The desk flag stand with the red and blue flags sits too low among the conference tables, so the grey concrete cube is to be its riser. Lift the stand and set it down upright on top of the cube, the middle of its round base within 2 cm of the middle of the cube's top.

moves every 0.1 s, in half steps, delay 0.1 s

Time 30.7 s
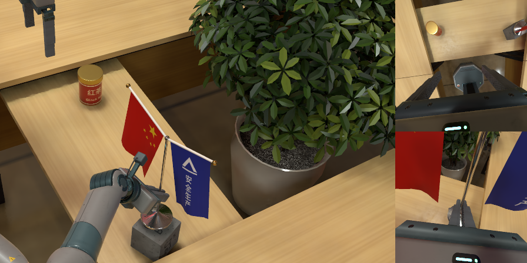C546 R519812487551570549570500428005e458749374 L426747561500600500554500416128e371708620

hold
R499498498
hold
hold
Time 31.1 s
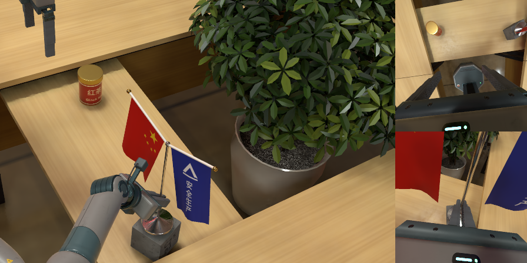C546 R519813486551571549569500428005e458749373 L426747561500600500554500416128e371708620

hold
hold
hold
R496494501
hold
R495494503
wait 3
R496498501
R496502501
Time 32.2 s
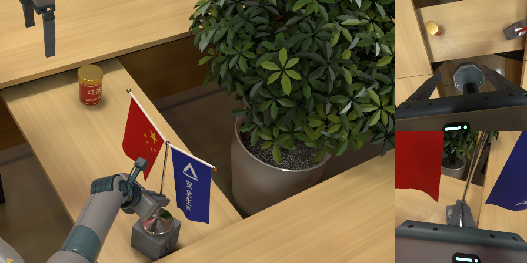C546 R519813486551571549569500428005e458749374 L426747561500600500554500416128e371708619

R494504500
R496506501
R496506501
R496508501
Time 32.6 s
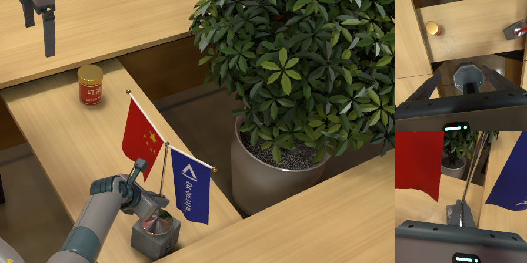C546 R519814486551570549569500428005e458750374 L426747561500600500554500416128e371708619

R496510501
R496510501
R498510501
R496496501
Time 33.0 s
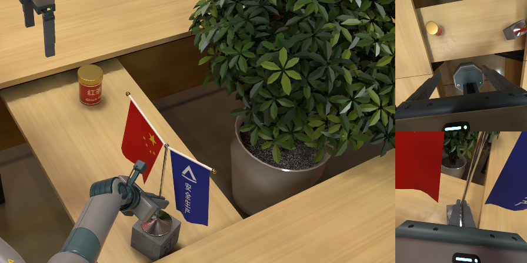C546 R519816486551570549569500428005e458750374 L426747561500600500554500416128e371708619

hold
hold
hold
hold
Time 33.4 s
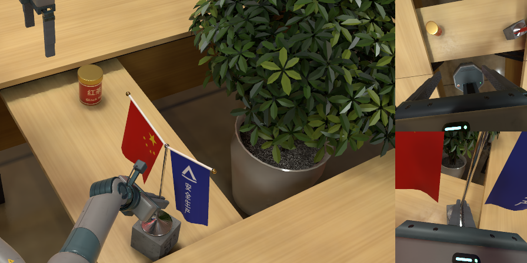C546 R519816486551570549569500428005e458751374 L426747561500600500554500416128e371708619

hold
R498496501500500500534
hold
hold
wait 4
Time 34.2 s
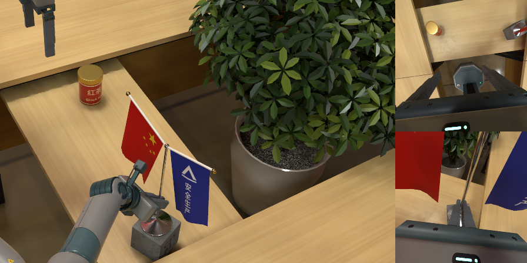C546 R519816487551570549569500428026e458750374 L426747561500600500554500416128e371708620

hold
R495496496500500500515
R485488487
R472474475
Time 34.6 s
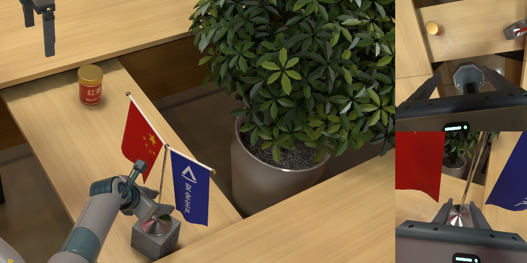C546 R518816486551570549569500428054e458750373 L426747561500600500554500416128e371708619

R456460460
R443448448500500500510
R433438438
R428434435500500500515
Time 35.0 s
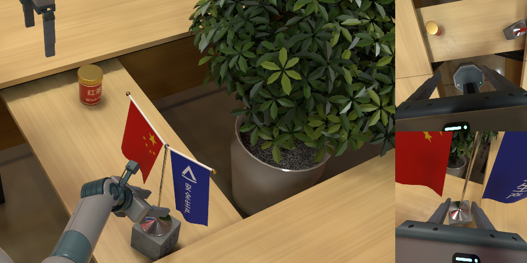C546 R512810480551570549569500428064e452745365 L426747561500600500554500416128e371708619

R431436438
R439444444500498500510
R451454454
R464466466
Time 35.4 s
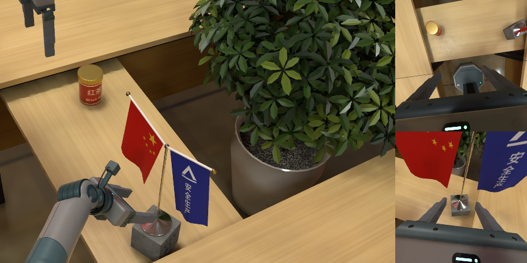C546 R501799469551570549570500428089e442739355 L426747561500600500554500416128e371708620

R477480481
hold
hold
hold
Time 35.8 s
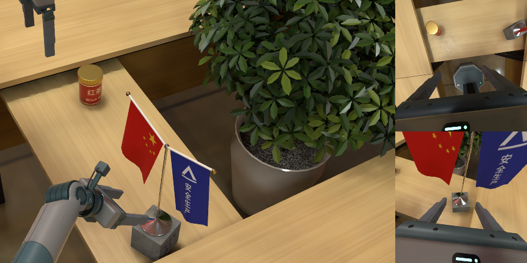C546 R498797467551570550570500428089e439737353 L426747561500600500554500416128e371708619

hold
hold
hold
hold
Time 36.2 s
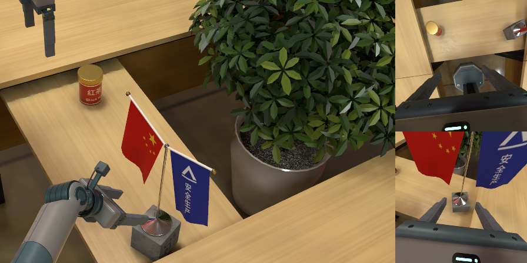C546 R498797467551570550570500428089e439737353 L426747561500600500554500416128e371708619

R498498499
hold
hold
hold
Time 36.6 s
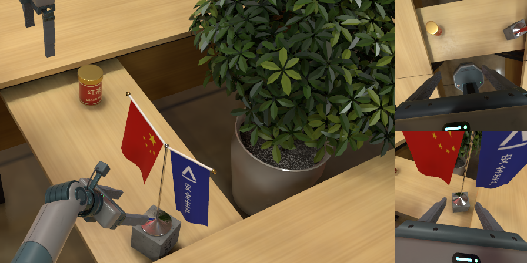C546 R498797467551570550570500428089e439737353 L426747561500600500554500416128e371708619

done
